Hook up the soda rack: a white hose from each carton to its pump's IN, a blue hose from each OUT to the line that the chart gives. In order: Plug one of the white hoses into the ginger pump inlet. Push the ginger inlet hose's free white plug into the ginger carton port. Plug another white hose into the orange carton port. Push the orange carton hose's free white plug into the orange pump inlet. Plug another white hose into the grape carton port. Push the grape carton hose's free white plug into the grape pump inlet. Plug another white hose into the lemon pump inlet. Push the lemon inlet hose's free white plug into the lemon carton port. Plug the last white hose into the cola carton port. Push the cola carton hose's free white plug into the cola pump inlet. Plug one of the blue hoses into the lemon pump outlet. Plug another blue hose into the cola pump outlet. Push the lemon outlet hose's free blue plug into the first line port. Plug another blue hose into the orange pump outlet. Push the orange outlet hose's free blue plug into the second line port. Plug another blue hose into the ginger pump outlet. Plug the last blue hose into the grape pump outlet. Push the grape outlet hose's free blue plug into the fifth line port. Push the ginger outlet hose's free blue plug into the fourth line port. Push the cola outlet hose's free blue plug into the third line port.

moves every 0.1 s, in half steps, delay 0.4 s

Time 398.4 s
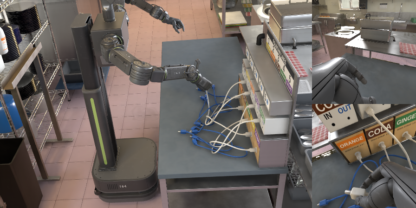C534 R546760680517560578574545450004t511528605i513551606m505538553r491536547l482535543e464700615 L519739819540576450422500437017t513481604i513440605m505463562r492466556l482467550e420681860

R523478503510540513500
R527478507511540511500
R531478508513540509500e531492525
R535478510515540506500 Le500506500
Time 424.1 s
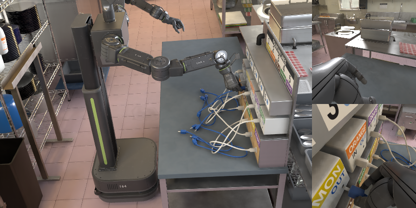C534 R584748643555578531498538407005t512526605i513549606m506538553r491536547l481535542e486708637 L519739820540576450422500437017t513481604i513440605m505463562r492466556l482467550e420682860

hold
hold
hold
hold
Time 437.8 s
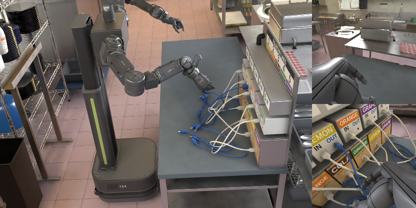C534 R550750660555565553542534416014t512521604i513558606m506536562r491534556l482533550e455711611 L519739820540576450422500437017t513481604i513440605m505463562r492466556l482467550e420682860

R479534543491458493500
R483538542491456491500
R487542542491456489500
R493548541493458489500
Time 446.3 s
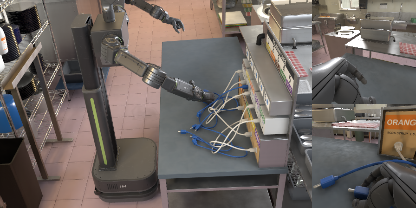C534 R548793692497575567600500504009t514523604i513554604m506536561r492534554l482533549e478714629 L519739820540576450422500437017t513481604i513440605m505463562r492466556l482467550e420682860

Rl500500501
Ri500499500
Rt497499500
hold
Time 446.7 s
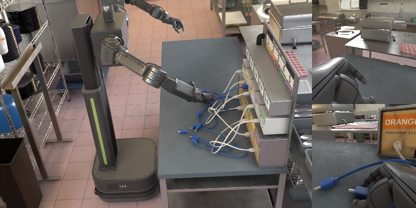C534 R548793692497572569600500504016t514519605i513560606m505536562r492534555l482533550e478714629 L519739820540576449422500437017t513481604i513440605m505463562r492466556l482467550e420682860

Rt499504500i500496500r500500501
Rt499506500i500494500r499500500
Ri500494500r500500499
Rt499506500i500493500r500500499
R498502500t499506499i500493499r501500500
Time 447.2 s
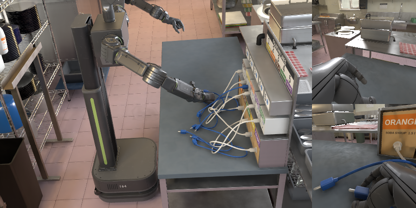C534 R548792692497572569600500504016t513519605i513559606m505536563r492534556l482533550e479714629 L519739820540576450422500437017t513481604i513440605m505463562r492466556l482467550e420682860

Rt499507499i501493499r500500501
Rt498504499i500496499
Rt499515495i502486495m500500498r500500499l500500498
Rt501526490i505477489m501500497r500500498l501500498
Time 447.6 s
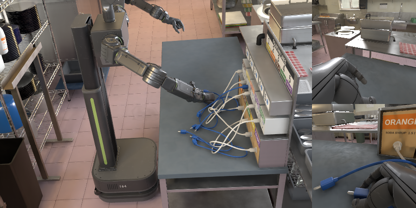C534 R548793692497572569600500504009t514522605i513552606m505536562r492534555l482533550e478714629 L519739820540576450422500437017t513481604i513440605m505463562r492466556l482467550e420682860

Rt502531487i506473485
Rm500500497r500500498l501500498
Rr500500498
Rm500500497r500500498l501500498
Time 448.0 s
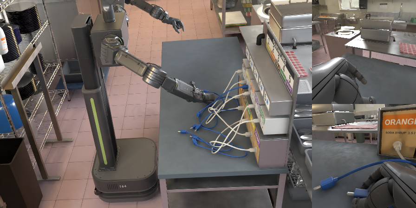C534 R548793692497572569600500504006t515523605i513549605m505536561r492535554l482533550e478714629 L519739820540576450422500437017t513481604i513440605m505463562r492466556l482467550e420682860

Rr500500498l500500498
hold
Rm500500497r500500498l500500498
hold
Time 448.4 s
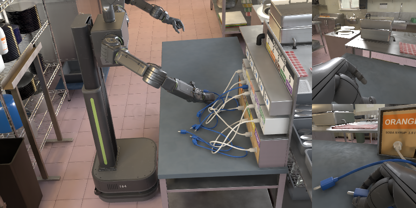C534 R548793692497572569600500504005t515525605i513548605m505537558r492535552l483533547e479714629 L519739820540576450422500437017t513481604i513440605m505463562r492466556l482467550e420682860

R498500500i505473486r500500498l500501498
R498498504
R497496510m500501499r500501498
R498494516i505473486l500501499
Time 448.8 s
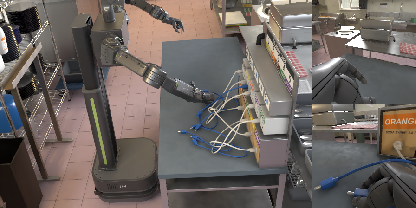C534 R548793692497572569600500504005t515525605i513548605m506537555r492534550l482533545e478714629 L519739820540576450422500437017t513481604i513440605m505463562r492466556l482467550e420682860

R496492521502498500500t500521493i503480492m500501499
R495492523t499515496i502486495r499501499
R495496523m500500499
R494500521i503484494
R496504517500498500500t500516495
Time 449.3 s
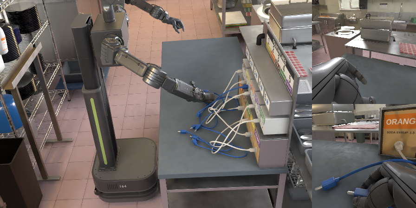C534 R548792693497572569600500504005t515525604i514548606m506538553r492535547l482534543e478715629 L519739820540576450422500437017t513481604i513440605m505463562r492466556l482467550e420682860

R495504513
R497504508
hold
hold
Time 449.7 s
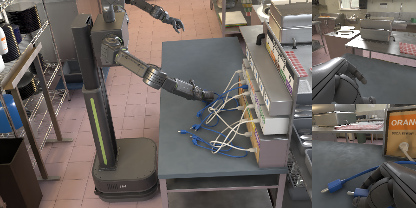C534 R547792697497572570600500505006t514525605i514549606m506538553r491536547l482535543e478716630 L519739820540576450422500437017t513481604i513440605m505463562r492466556l482467550e420682860

hold
R498500500
hold
Ri500485494m500500501
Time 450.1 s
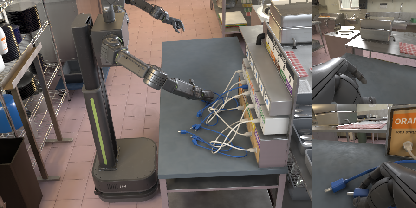C534 R547793699496572570600500506006t513525605i516549606m506538552r491536547l482535543e479717631 L519739820540576450422500437017t513481604i513440605m505463562r492466556l482467550e420682860

R494500501t500510497i499491496m500499503r500500502l500500501
R492498501498498500500t500501499i499503499m500499507r500499503l501499505
R492492501492488499500t499496499i499509499m500499508r500499505l500499504
R496490496488482497500t499495500i499509500l501499506
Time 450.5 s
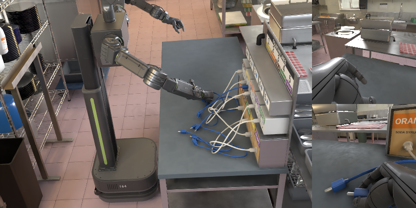C534 R547793699496572570600500506006t513525605i516549606m506538552r491536547l482535543e479717631 L519739820540576450422500437017t513481604i513440605m505463562r492466556l482467550e420682860

R499490492490484499500t499495500i499507500m500500504l500499505
R502494486496490500500t500498500i500502500r500500502l501499503
R501500488506496501500l500500501
R499502490510498501500i500499500r500500502
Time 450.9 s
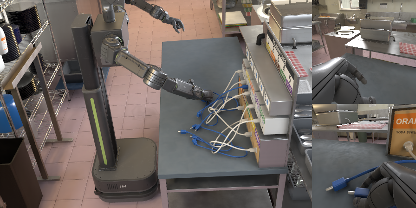C534 R546792699495573568600500507008t513524604i514553605m506536559r491535550l482534546e479716631 L519739820540576450422500437017t513481604i513440605m505463562r492466556l482467550e420682860

R499504492510500501500
R498502496
Rr500499501
hold
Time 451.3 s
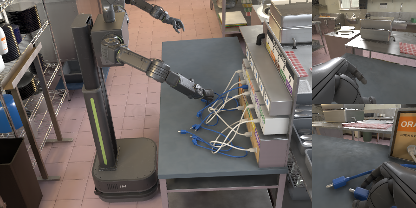C534 R546792697490574566599500514015t513520604i513559605m506536563r491535553l482533551e483710634 L519739820540576449422500437017t513481604i513440605m505463562r492466556l482467550e420682860

Rt499500501
hold
hold
hold
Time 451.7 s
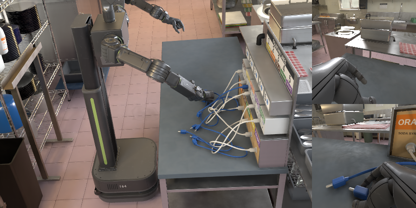C534 R546792697490572569599500515015t513520604i513559605m506536563r491534555l482533551e483710634 L519739820540576450422500437017t513481604i513440605m505463562r492466556l482467550e420682860

R500500500
Rt500501499
Rt499501499
R498500500t499501499
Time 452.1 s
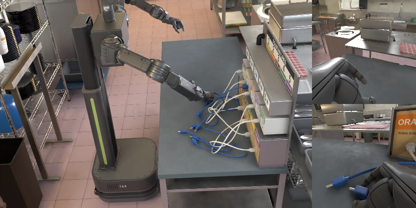C534 R546792697490572569599500514015t513520605i513559605m506536563r491534555l482533551e483710634 L519739820540576450422500437017t513481604i513440605m505463562r492466556l482467550e420682860

hold
hold
R500500498500504500500
R502500498500508500500
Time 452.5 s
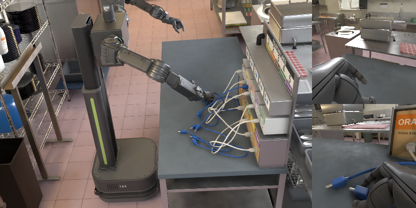C534 R547792697490572569599500514015t513520604i513559605m506536563r491534555l482533551e483710634 L519739820540576450422500437017t513481604i513440605m505463562r492466556l482467550e420682860

R504502496500510500500r501500501
R504502496500512500500
Rt499501500
hold
R500500498
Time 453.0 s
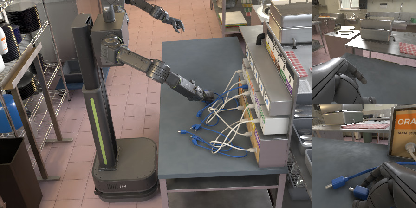C534 R547792697491572569599500513015t513520604i513559605m506536563r491534555l482533551e483711634 L519739820540576449422500437017t513481604i513440605m505463562r492466556l482467550e420682860

hold
Rr499500500
Rt498502500
R498500498
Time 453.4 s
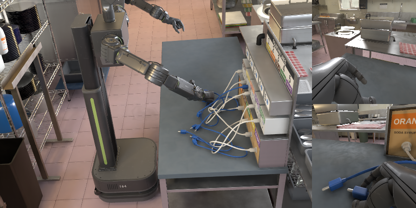C534 R547792697494572569600500508015t513520604i513559605m506536563r492534556l482533551e481713632 L519739820540576450422500437017t513481604i513440605m505463562r492466556l482467550e420682860

Rt499503500i500497500
Rt499505500i500495500
Ri500495500
Rt499505500i500495500
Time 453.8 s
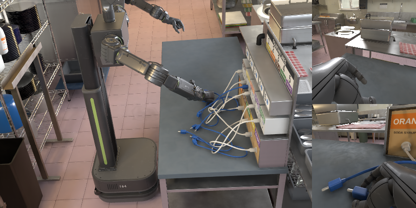C534 R548792697495572569600500508015t513520604i513559605m506536563r492534556l482533551e481713632 L519739820540576449422500437017t513481604i513440605m505463562r492466556l482467550e420682860

Rt498505500i500494500
Rt498506500i500494500
Rt498507499i501494500
Rt499508498i501494498l500500499
